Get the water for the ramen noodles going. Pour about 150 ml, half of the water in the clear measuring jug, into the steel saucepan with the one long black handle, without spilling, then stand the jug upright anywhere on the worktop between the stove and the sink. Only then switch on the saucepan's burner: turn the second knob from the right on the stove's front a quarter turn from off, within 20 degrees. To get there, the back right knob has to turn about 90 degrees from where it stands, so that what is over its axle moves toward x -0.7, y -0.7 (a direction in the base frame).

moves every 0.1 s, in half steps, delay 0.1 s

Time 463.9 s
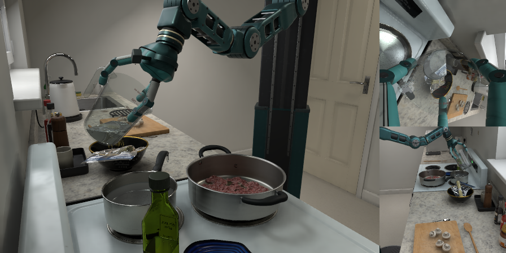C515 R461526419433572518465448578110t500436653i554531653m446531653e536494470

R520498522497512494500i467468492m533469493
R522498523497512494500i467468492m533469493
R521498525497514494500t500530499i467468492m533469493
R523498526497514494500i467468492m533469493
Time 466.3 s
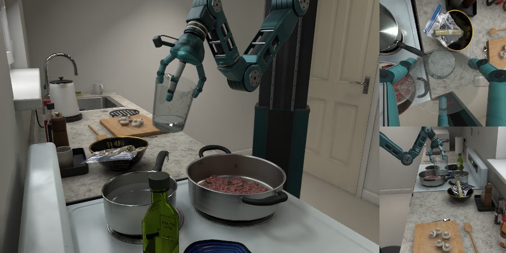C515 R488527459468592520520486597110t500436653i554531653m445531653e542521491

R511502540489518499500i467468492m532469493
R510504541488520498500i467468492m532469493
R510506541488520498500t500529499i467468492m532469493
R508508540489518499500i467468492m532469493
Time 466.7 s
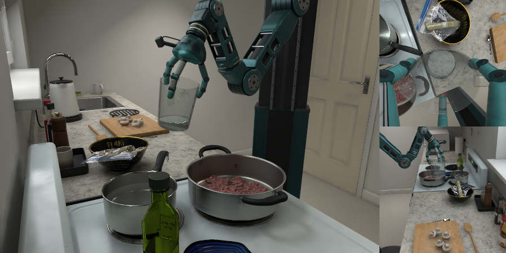C515 R490528468471594516533494594110t500436653i554531653m445531653e544525497

R506510540489518499500t500530499i467468492m532469493
R506510540489518499500i467468492m532469493
R505512541490518497500i467468492m532469493
R504514539492516498500t500529499i467468492m532469493
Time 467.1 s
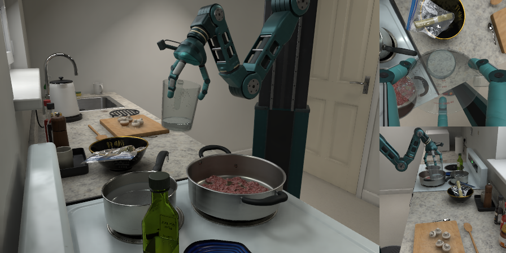C515 R491530476474596512545501589110t500436653i554531653m445531653e546529503

R504516539492516498500i467468492m532469493
R504516536492516498500t500530499i467468492m532469493
R504518536492516498500i467468492m532469493
R504518536492516498500i467468492m532469493
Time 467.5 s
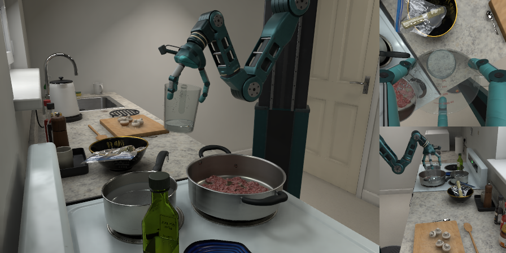C515 R492534483477597509554505584110t500436653i554531653m445531653e548533510

R502518535494516499500t500529499i467468492m532469493
R501520532494516499500i467468492m532469493
R500522530495514497500t500530499i467468492m532469493
R500522530495514497500i467468492m532469493
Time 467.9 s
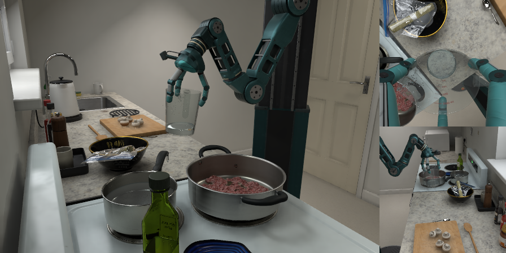C515 R492539491480598506564509576110t500436653i554531653m445531653e552536515

R501522528496514498500i467468492m532469493
R502522526498514499500t500529499i467468492m532469493
R500522525499512497500i467468492m532469493
R499522522499510497500t500530499i467468492m532469493
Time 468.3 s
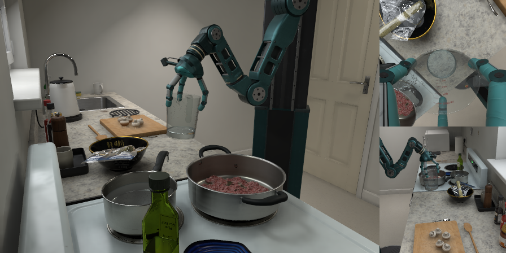C515 R492544496482598505572510569110t500436653i554531653m445531653e556538519

R500522521499510497500i467468492m532469493
R500522521499510497500i467468492m532469493
R500522518499510497500t500529499i467468492m532469493
R501522514501510498500i467468492m532469493
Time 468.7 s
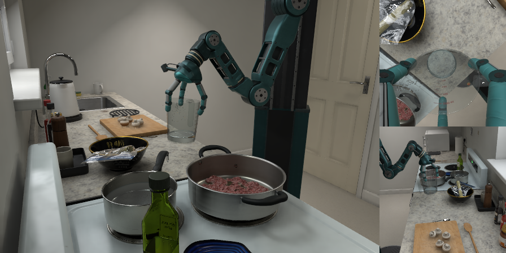C515 R492549501485599505577509564110t500436653i554531653m445531653e559540521

R501522512501508498500t500530499i467468492m532469493
R501522512502506496500i467468492m532469493
R499522511501506498500i467468492m532469493
R501520507501506498500t500529499i467468492m532469493
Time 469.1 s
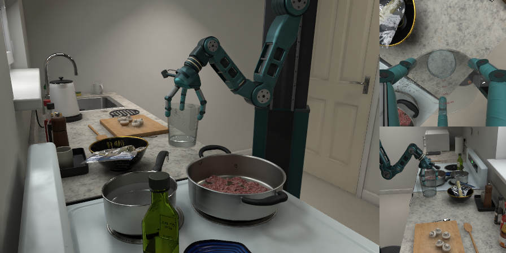C515 R492554503487599507580506559110t500436653i554531653m445531653e562541522

R503518504501504498500i467468492m532469493
R502516501501502498500t500530499i467468492m532469493
R502516501500502500500i467468492m532469493
R500516500500502500500i467468492m532469493
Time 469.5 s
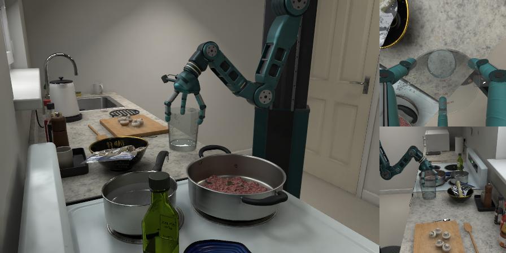C515 R492558504488599508582505557110t500436653i554531653m445531653e564541523

R500514500t500529499i467468492m532469493
R500512500i467468492m532469493
R500512500t500530499i467468492m532469493
R502510501i467468492m532469493
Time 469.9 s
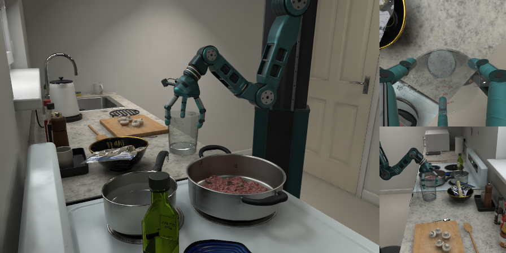C515 R492561504489599508582505557110t500436653i554531653m445531653e566542523

R502508501i467468492m532469493
R502508501t500529499i467468492m532469493
R500506500i467468492m532469493
R500504500t500530499i467468492m532469493
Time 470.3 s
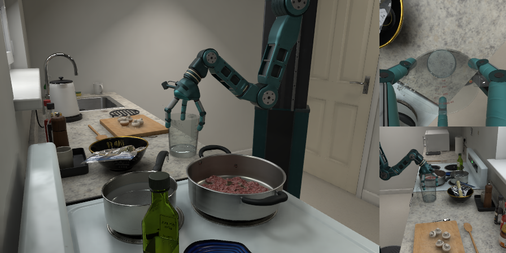C515 R492563504489599508582505557110t500436653i554531653m445531653e567542524

Ri467468492m532469493
Ri467468492m532469493
Rt500529499i467468492m532469493
Ri467468492m532469493
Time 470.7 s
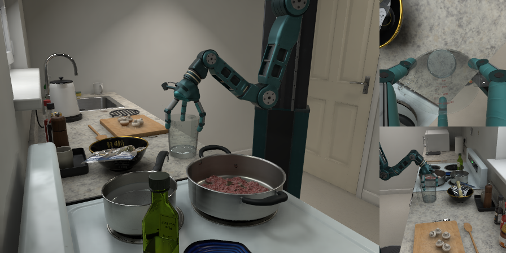C515 R492564504489599508582505557110t500436653i554531653m445531653e568542524

Rt500530499i467468492m532469493
Ri467468492m532469493
Ri467468492m532469493
Rt500529499i467468492m532469493
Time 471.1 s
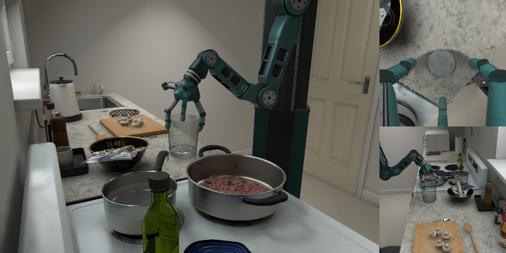C515 R492564504488599508582505557110t500436653i554531653m445531653e568542524

R500500500i467468492m532469493
R501500498t500530499i467468492m532469493
Ri467468492m532469493
Ri467468492m532469493
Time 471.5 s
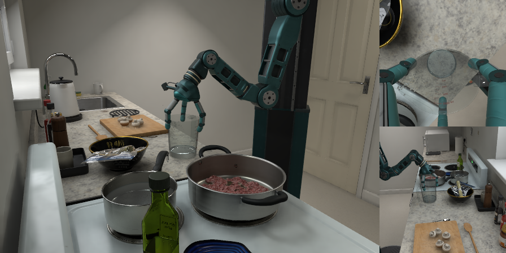C515 R492565504489599508582505557110t500436653i554531653m445531653e568542524

R500498500t500529499i467468492m532469493
Ri467468492m532469493
Rt500530499i467468492m532469493
R500500500i467468492m532469493
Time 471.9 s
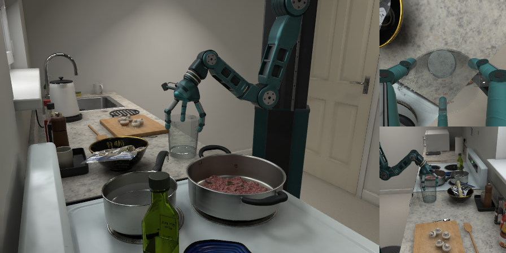C515 R492565504488599508582505557110t500436653i554531653m445531653e568542524

R500502500i467468492m532469493
R502502501t500529499i467468492m532469493
R502502501i467468492m532469493
R500502500t500530499i467468492m532469493
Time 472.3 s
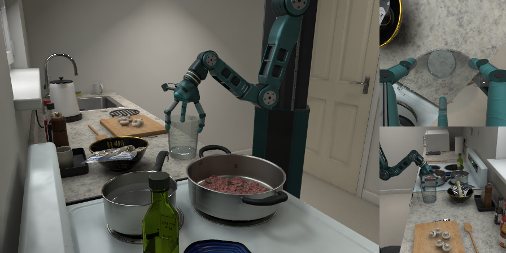C515 R492565504489599508582505557110t500436653i554531653m445531653e568542524

R500502500i467468492m532469493
R500502500i467468492m532469493
Rt500529499i467468492m532469493
Ri467468492m532469493
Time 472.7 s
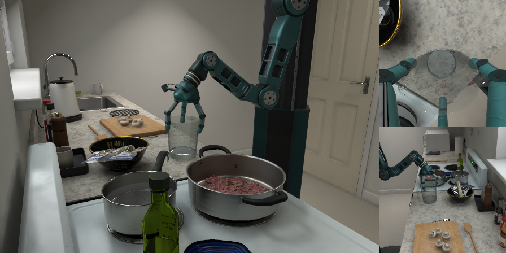C515 R492566504488599508582505557110t500436653i554531653m445531653e568542524

R500498500i467468492m532469493
Ri467468492m532469493
Rt500530499i467468492m532469493
Ri467468492m532469493
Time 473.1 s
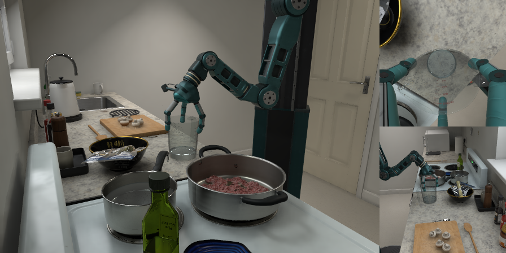C515 R492566504489599508582505557110t500436653i554531653m445531653e568542524

Rt500529499i467468492m532469493
Ri467468492m532469493
R500500500t500519501i476482498m523483498
Rt500505501i495495501m505495501
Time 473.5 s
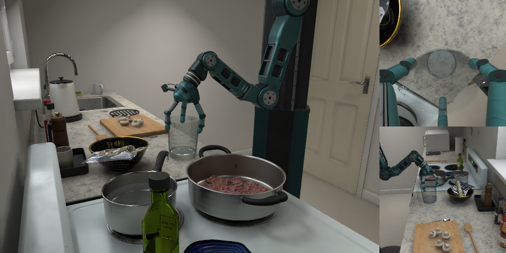C515 R492566504489599508582505557110t500436653i554531653m445531653e568542524

Rt500499500i501500500m499500500
Rt500499500i501500500m499501500
Rt500499500i501500500m499501500
R502500501t500499500i501501500m499501500
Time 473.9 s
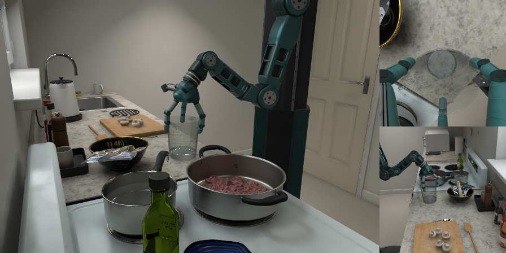C515 R491566504489599508582505557116t500433653i557533653m443533653e568542524

Rt500494500i506503500m494503500
Rt500487500i511506500m489506500
Rt500483498i514508499m486508499
Rt500489499
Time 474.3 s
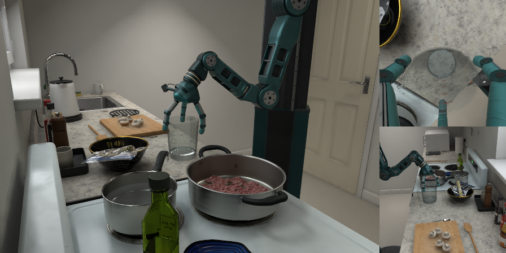C515 R492566504489599508582505557137t500422653i565538653m435538653e568542524

hold
Rt500501501
hold
hold
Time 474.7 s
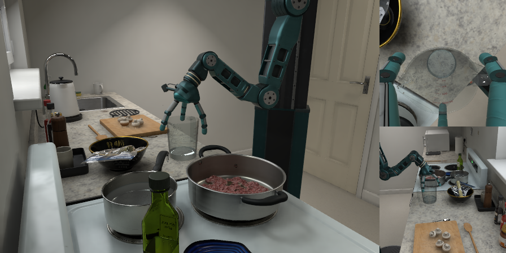C515 R492566504488599508582505557148t500415652i573542652m428542652e568542524

hold
hold
hold
R501496498
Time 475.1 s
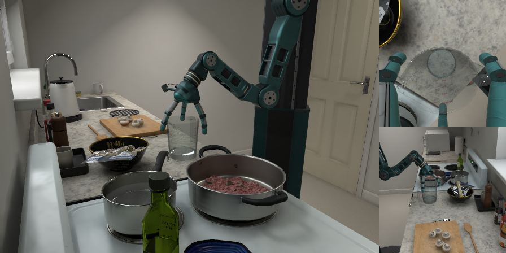C515 R492566504488599508582505557148t500416653i573542652m428542652e568542524

R501490498
R500482500
R499474502
R500468500
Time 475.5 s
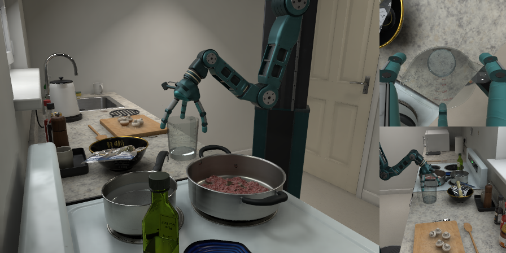C515 R492563504488599508582505557148t500416653i573542652m428542652e567542524

R500464500
R501462498
R500462500
R500462500
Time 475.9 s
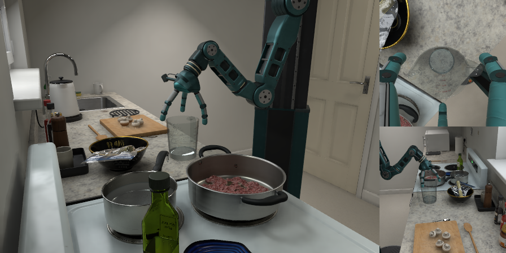C515 R492556504488599508582506557148t500416653i573542652m428542652e564541523

R500464500
R500468500
R500476500
R500484500
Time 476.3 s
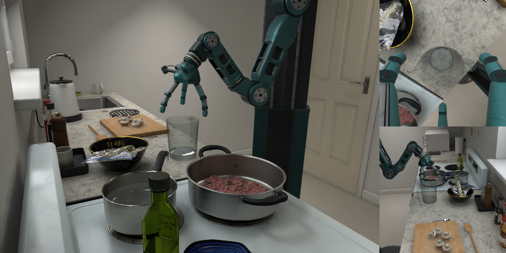C515 R492549504488599508582505557148t500416653i573542652m428542652e559540521

R500490500
hold
hold
hold
